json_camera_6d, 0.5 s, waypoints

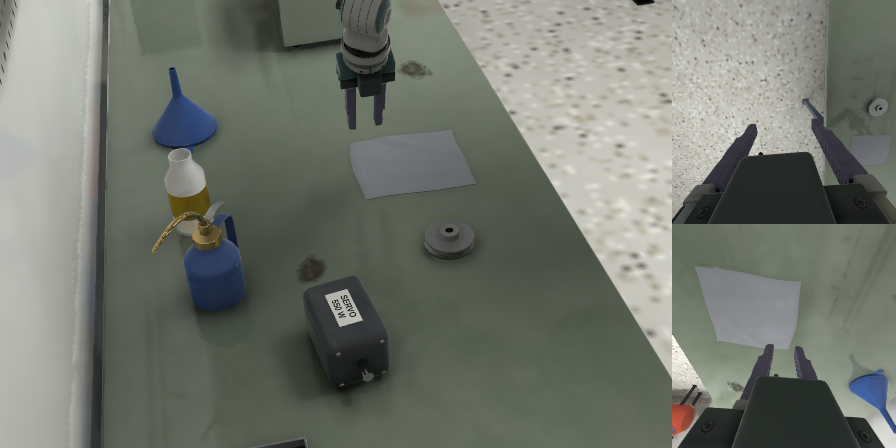R 45 -164 1452, 2 55 84, -98 17 -9, 30. L 514 -208 1145, 7 77 63, -98 17 -9, 80. Camera 897, -7 -77 -63
{"right": {"position": [0.045, -0.164, 1.452], "rotation": [0.192, 0.821, -0.538, -0.981, 0.172, -0.088], "gripper": 0.030}, "left": {"position": [0.514, -0.208, 1.145], "rotation": [0.180, 0.614, -0.769, -0.981, 0.170, -0.094], "gripper": 0.080}}

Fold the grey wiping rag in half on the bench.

{"right": {"position": [0.047, -0.097, 1.505], "rotation": [0.160, 0.827, -0.539, -0.987, 0.145, -0.071], "gripper": 0.030}, "left": {"position": [0.514, -0.208, 1.145], "rotation": [0.180, 0.614, -0.769, -0.981, 0.170, -0.094], "gripper": 0.080}}
